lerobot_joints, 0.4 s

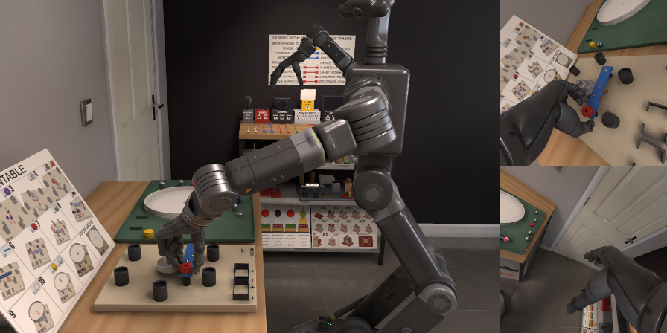R joints 80 87 -36 135 -87 96 -133, 305 -329 354, 0 0 -100, 100 0 0, 96, tips 15 -12 123, 21 106 124, 4 106 125, -13 107 122, -28 104 102. L joints 64 92 -87 71 135 -48 -68, 360 618 72, -1 0 -100, -90 43 0, 40, tips 15 -19 124, 24 -74 126, 7 -74 125, -10 -40 66, -21 -39 59. Torso joints 358. Base. Camera 40 1368 524, 23 -93 -28, -97 -24 1
{"right_j1.pos": 79.5, "right_j2.pos": 87.1, "right_j3.pos": -36.3, "right_j4.pos": 134.6, "right_j5.pos": -87.4, "right_j6.pos": 95.7, "right_j7.pos": -133.5, "right_grip.pos": 100, "right_thumb_x.pos": 15.0, "right_thumb_y.pos": -12.0, "right_thumb_z.pos": 123.1, "right_index_x.pos": 21.1, "right_index_y.pos": 105.6, "right_index_z.pos": 124.2, "right_middle_x.pos": 4.0, "right_middle_y.pos": 106.2, "right_middle_z.pos": 125.3, "right_ring_x.pos": -12.5, "right_ring_y.pos": 106.7, "right_ring_z.pos": 121.6, "right_little_x.pos": -28.2, "right_little_y.pos": 104.4, "right_little_z.pos": 102.2, "left_j1.pos": 64.1, "left_j2.pos": 91.8, "left_j3.pos": -86.9, "left_j4.pos": 71.2, "left_j5.pos": 135.4, "left_j6.pos": -48.4, "left_j7.pos": -68.0, "left_grip.pos": 42, "left_thumb_x.pos": 15.5, "left_thumb_y.pos": -19.0, "left_thumb_z.pos": 124.3, "left_index_x.pos": 24.1, "left_index_y.pos": -74.0, "left_index_z.pos": 125.5, "left_middle_x.pos": 6.7, "left_middle_y.pos": -74.0, "left_middle_z.pos": 125.1, "left_ring_x.pos": -10.0, "left_ring_y.pos": -40.1, "left_ring_z.pos": 65.7, "left_little_x.pos": -21.0, "left_little_y.pos": -39.4, "left_little_z.pos": 59.5, "t1.pos": 358.4, "forward.pos": 0.0, "left.pos": 0.0, "turn_left.pos": 0.0}

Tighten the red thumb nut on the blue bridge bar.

{"right_j1.pos": 79.5, "right_j2.pos": 87.1, "right_j3.pos": -36.3, "right_j4.pos": 134.6, "right_j5.pos": -87.4, "right_j6.pos": 95.7, "right_j7.pos": -133.5, "right_grip.pos": 100, "right_thumb_x.pos": 14.9, "right_thumb_y.pos": -11.9, "right_thumb_z.pos": 123.1, "right_index_x.pos": 21.1, "right_index_y.pos": 105.6, "right_index_z.pos": 124.3, "right_middle_x.pos": 3.9, "right_middle_y.pos": 106.2, "right_middle_z.pos": 125.3, "right_ring_x.pos": -12.6, "right_ring_y.pos": 106.7, "right_ring_z.pos": 121.6, "right_little_x.pos": -28.2, "right_little_y.pos": 104.3, "right_little_z.pos": 102.2, "left_j1.pos": 57.0, "left_j2.pos": 97.9, "left_j3.pos": -82.7, "left_j4.pos": 87.1, "left_j5.pos": 107.3, "left_j6.pos": -28.7, "left_j7.pos": -17.1, "left_grip.pos": 42, "left_thumb_x.pos": 15.3, "left_thumb_y.pos": -18.7, "left_thumb_z.pos": 124.2, "left_index_x.pos": 24.0, "left_index_y.pos": -74.1, "left_index_z.pos": 125.5, "left_middle_x.pos": 6.7, "left_middle_y.pos": -74.1, "left_middle_z.pos": 125.1, "left_ring_x.pos": -10.0, "left_ring_y.pos": -40.1, "left_ring_z.pos": 65.9, "left_little_x.pos": -21.5, "left_little_y.pos": -39.5, "left_little_z.pos": 58.8, "t1.pos": 358.4, "forward.pos": 0.0, "left.pos": 0.0, "turn_left.pos": 0.0}
